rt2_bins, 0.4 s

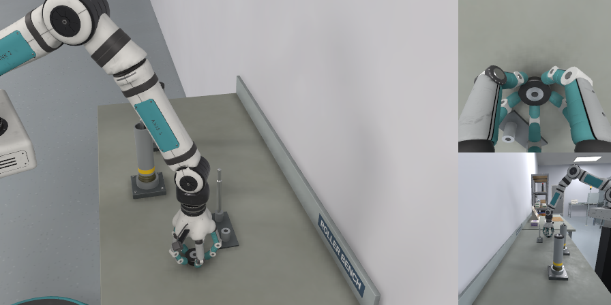R 448 -343 24, 0 0 -100, 25 97 0, 44, tips 0 -30 146, 28 -9 146, 18 24 147, -18 24 147, -28 -9 147. Base. Camera 60 -1098 883, 45 71 -54, 85 -53 2

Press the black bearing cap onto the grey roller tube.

0 128 133 149 128 128 128 211 128 138 121 115 132 118 120 117 117 136 117 117 140 131 117 128 128 128
